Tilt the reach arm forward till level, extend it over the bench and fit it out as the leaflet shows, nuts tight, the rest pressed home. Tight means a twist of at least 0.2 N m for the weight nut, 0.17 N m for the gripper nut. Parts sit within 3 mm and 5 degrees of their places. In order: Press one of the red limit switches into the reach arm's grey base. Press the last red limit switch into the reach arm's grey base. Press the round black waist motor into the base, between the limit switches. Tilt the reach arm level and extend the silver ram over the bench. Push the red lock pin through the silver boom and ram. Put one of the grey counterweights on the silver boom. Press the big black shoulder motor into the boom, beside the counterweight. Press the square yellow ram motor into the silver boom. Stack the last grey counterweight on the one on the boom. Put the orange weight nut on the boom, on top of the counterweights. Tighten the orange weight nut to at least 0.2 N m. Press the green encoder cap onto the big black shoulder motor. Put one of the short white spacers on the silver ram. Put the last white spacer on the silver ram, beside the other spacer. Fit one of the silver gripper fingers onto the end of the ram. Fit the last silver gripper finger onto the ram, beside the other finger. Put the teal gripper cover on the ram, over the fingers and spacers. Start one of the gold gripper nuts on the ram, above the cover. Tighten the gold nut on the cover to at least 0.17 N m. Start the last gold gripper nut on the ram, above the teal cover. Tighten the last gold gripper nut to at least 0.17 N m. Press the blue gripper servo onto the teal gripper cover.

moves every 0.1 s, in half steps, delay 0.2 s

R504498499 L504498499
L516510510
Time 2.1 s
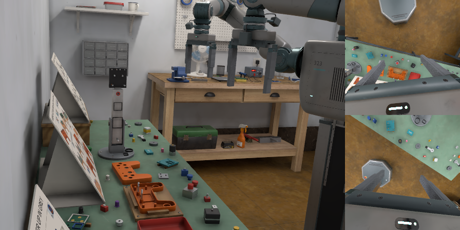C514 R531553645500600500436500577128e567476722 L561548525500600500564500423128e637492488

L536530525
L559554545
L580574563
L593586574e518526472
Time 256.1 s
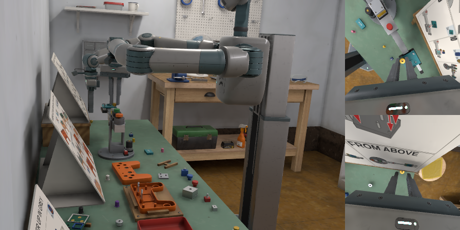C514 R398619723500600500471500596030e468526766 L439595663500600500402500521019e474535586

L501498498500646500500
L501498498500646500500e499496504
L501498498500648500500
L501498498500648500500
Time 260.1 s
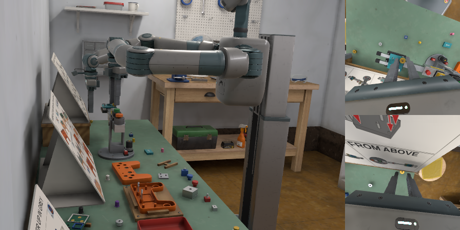C514 R397619723500600500471500596030e468527766 L438594663500600500575500434027e474536586

L503498499500388500500e499502504
L503498499500434500500
L503498499499472502500
hold
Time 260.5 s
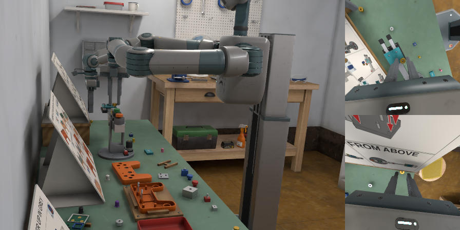C514 R397619723500600500471500596030e468526766 L438595663501600500600499506027e474536586

hold
L503498499
hold
L503498499500514500473
L503498499500558500500
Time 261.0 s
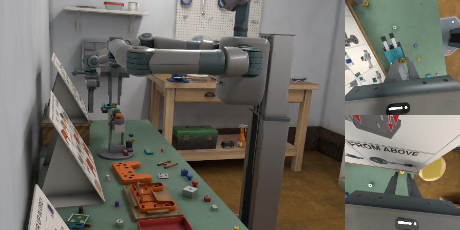C514 R398619723500600500471500596030e468526766 L438595663500600500600500510027e474536586

L501498498500602500500
L501498498500632500500
L501498498500642500500
L501498498500644500500e499496502
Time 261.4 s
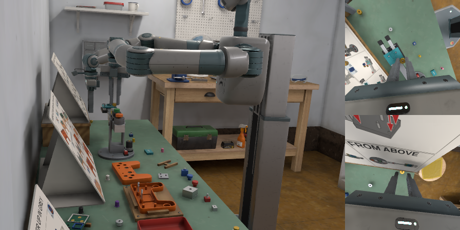C514 R398619723500600500471500596030e468526766 L439595663500600500599500483019e474536586

L501498498500646500500
L501498498500646500500
L501498498500646500500
L501498498500646500500e499496504
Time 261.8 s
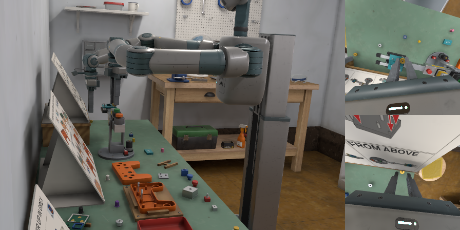C514 R398619723500600500471500596030e468526766 L439595663500600500554500416019e474536586

L501498498500646500500
L501498498500646500500
L501498498500646500500
L501498498500646500500e498494506
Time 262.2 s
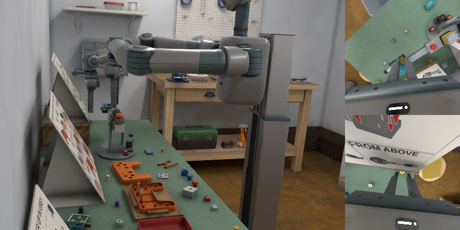C514 R398619723500600500471500596030e468526766 L439595663500600500472500404019e474535586

L501498498499646502500
L501498498499648502500
L501498498500648500500
L501498498500646500500
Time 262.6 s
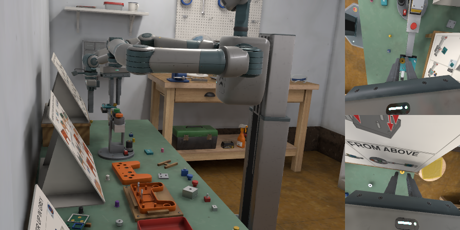C514 R398619723500600500471500596030e468526766 L439595663500600500409500458019e474535586

L501498498500646500500e499496504
L501498498502646501500
L501498498502646501500
L501498498500646500500
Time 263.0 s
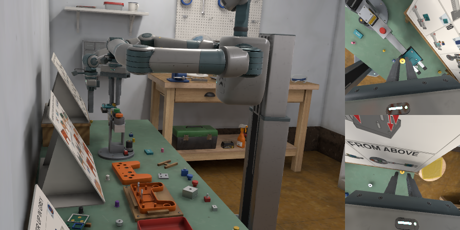C514 R398619723500600500471500596030e468526766 L439595663500600500409500541019e474535586

L501498498499646502500e499496504
L501498498499646502500
L501498498500648500500
L501498498500648500500
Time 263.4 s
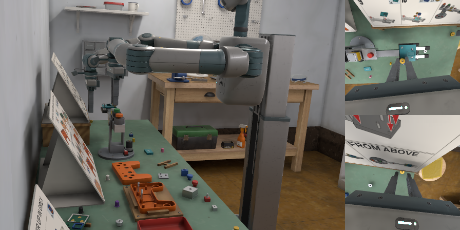C514 R398619723500600500471500596030e468526766 L439595663500600500471500596019e474534586

L501498498500646500500
L501498498502640501500e498496499
L501498498502604501500
hold
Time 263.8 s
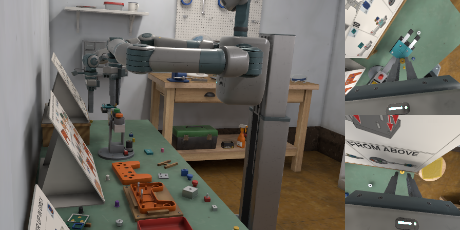C514 R398619723500600500471500596030e468526766 L439595663500600500553500585019e474534586

L501498498500522500500
hold
hold
hold
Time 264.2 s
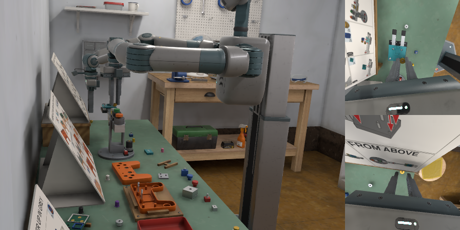C514 R398619723500600500471500596030e468526766 L439595663500600500585500553019e474533586

L501498498500452500510
L501498498500404500508
L503498499500368500500
L504498499499356502500
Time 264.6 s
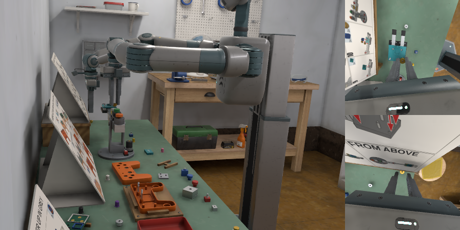C514 R398619723500600500471500596030e468526766 L439595663500600500583500556024e474533586

L504498499499354502500e499500504
L503498499499354502500
L503498499500354500500
L503498499500354500500
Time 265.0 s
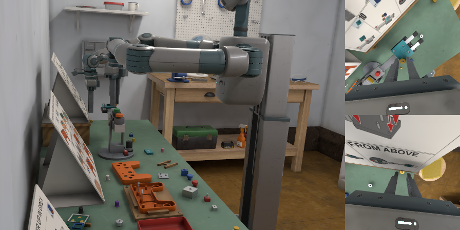C514 R397619723500600500471500596030e468526766 L438595663500600500518500598027e474534586

L503498499500354500500
L503498499500354500500e499500504
L503498499500354500500
L503498499500354500500
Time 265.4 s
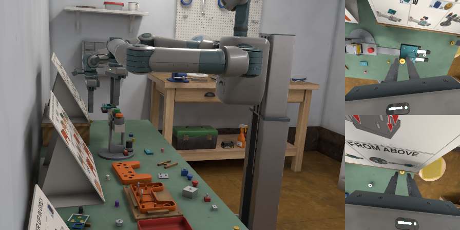C514 R397619723500600500471500596030e468526766 L438595663500600500438500578027e474534586

L503498499500354500500
L503498499500354500500
L503498499500352500500e499500504
L503498499500352500500
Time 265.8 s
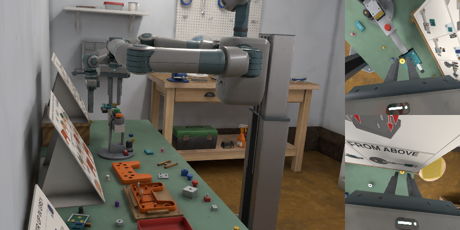C514 R398619723500600500471500596030e468526766 L438595663500600500400500505027e474534586

L503498499499354502500
L503498499499354502500
L503498499500354500500
L503498499502354501500
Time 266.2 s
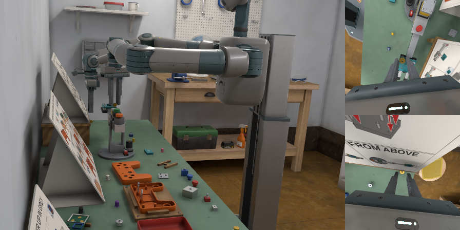C514 R397619723500600500471500596030e468526766 L438595663500600500431500427027e474535586

L503498497502354501500e500506500
L503498497500354500500
L503498497500354500500
L503500499500354500500e498502506
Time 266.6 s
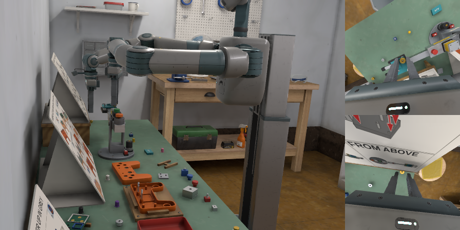C514 R397619723500600500471500596030e468526766 L438595663500600500509500400027e474536586

L503498499500354500500
L501498498502354501500
L503496499502354501500
L503498499500386500500
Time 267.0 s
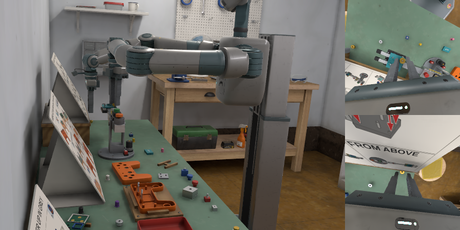C514 R398619723500600500471500596030e468527766 L438595663500600499581500441027e474536586

L503498499500434500500
hold
hold
L503498499500498500500
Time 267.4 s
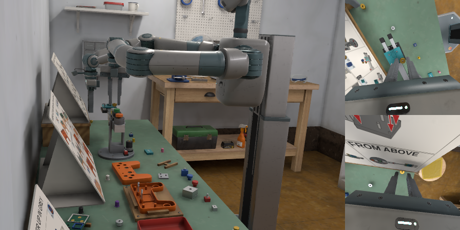C514 R398619723500600500471500596030e468527766 L438595663500600500600500506027e474537586

hold
hold
L503498499500548500473
L503498499500596500500
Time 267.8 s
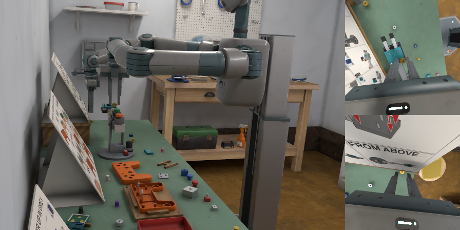C514 R397619723500600500471500596030e468527766 L438595663500600500600500509027e474537586

L501498498502630501500
L501498498502642501500e501500498
L503498499500646500500
L503498499499646502500
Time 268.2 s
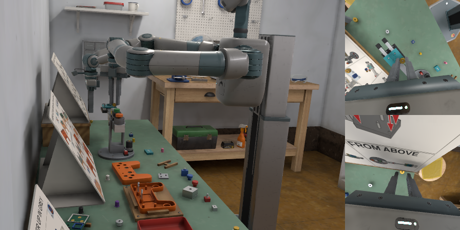C514 R398619723500600500471500596030e468527766 L439595663500600500595500468019e474537586

L503498499499646502500
L503498499500646500500e499494502
L503498499500646500500
L503498499500646500500
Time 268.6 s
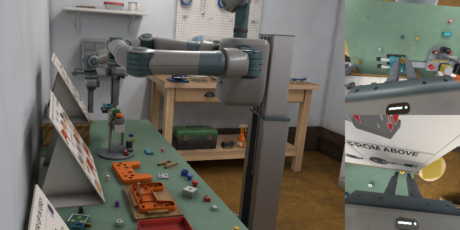C514 R397619723500600500471500596030e468527766 L439595663500600500539500408019e474537586

L503498499500648500500
L503498499500648500500
L503498499500646500500e499498504
L503498499500646500500
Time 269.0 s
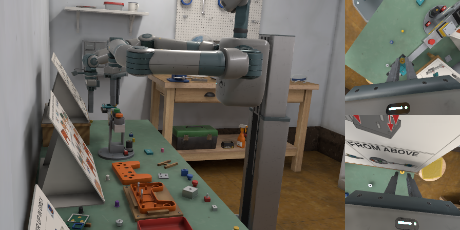C514 R397619723500600500471500596030e468527766 L439595663500600500456500410019e474536586

L501498498500646500500
L501498498500646500500
L501498498500646500500e499496504
L501498498500646500500
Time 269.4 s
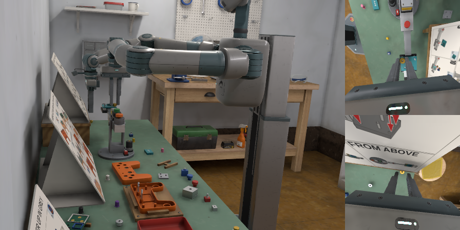C514 R397619723500600500471500596030e468527766 L439595663500600500403500474019e474536586

L501498498500648500500
L501498498500648500500
L501498498500646500500
L501498498500646500500e499498502
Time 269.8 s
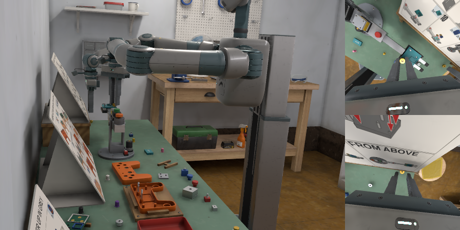C514 R398619723500600500471500596030e468527766 L439595663500600500417500556019e474535586

L501498498499646502500
L501498498499646502500
L501498498502646501500
L501498498500646500500e499500502
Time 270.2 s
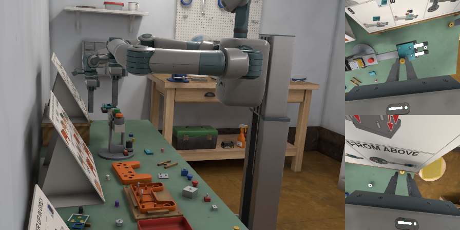C514 R398619723500600500471500596030e468527766 L439595663500600500488500599019e474535586

L501498498500646500500
L501498498500614500500
L501498498500566500500
hold
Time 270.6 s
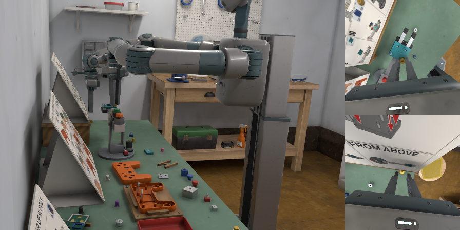C514 R398619723500600500471500596030e468527766 L439595663500600500567500574019e474535586

L501498498500508500500
hold
hold
hold
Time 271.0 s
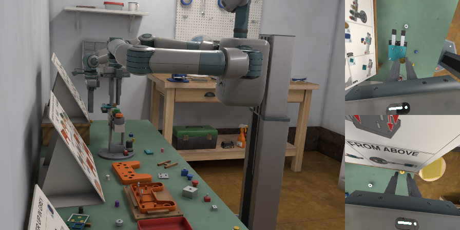C514 R398619723500600500471500596030e468527766 L439595663500600500585500552019e474535586

L501498498502452501510
L501498498502404501508e498500499
L503498499500368500500
L504498499500356500500
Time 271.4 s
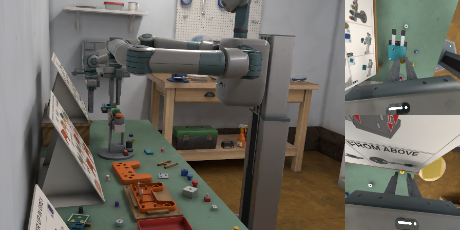C514 R398619723500600500471500596030e468527766 L439595663500600500583500556026e474535586

L504498499500354500500
L503498499499354502500e499502502
L503498499500354500500
L503498499500354500500
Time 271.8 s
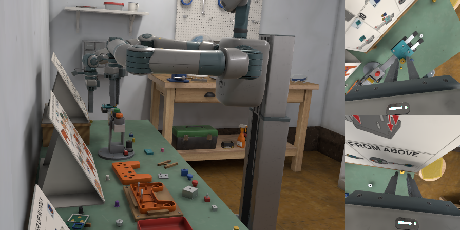C514 R397619723500600500471500596030e468527766 L439595663500600500518500598027e474535586

L503498499500354500500e498500506
L503498499500354500500
L503498499500354500500
L503498499500354500500
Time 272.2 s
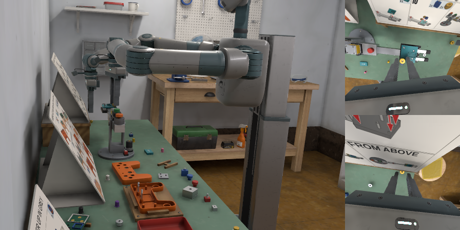C514 R397619723500600500471500596030e468527766 L439595663500600500438500579027e474536586

L503498499500354500500e499500504
L503498499500354500500
L503498499500354500500
L503498499500354500500
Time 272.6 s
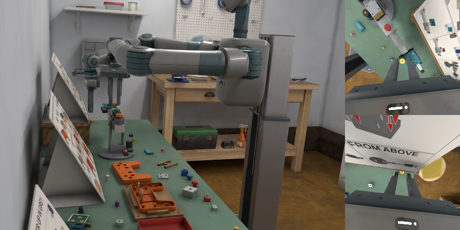C514 R397619723500600500471500596030e468527766 L438595663500600500400500505027e474536586

L503498499500354500500
L503498499500354500500e498502506
L503498499500354500500
L503498499500354500500
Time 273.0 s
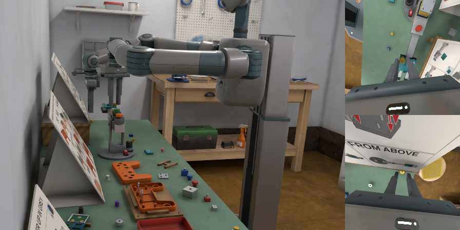C514 R398619723500600500471500596030e468527766 L438595663500600500430500428027e474536586

L503498499500354500500
L503498499500354500500
L503500499502354501500e499504502
L503498499502354501500
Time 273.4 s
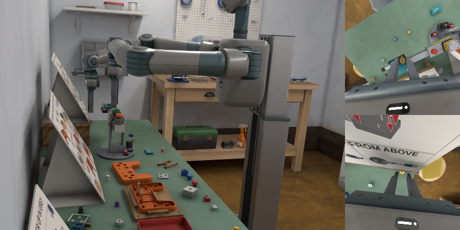C514 R397619723500600500471500596030e468527766 L438595663500600500508500400027e474536586

L503498499502354501500
L503498499500354500500
L503498499500356500500e498502506
L503498499500388500500
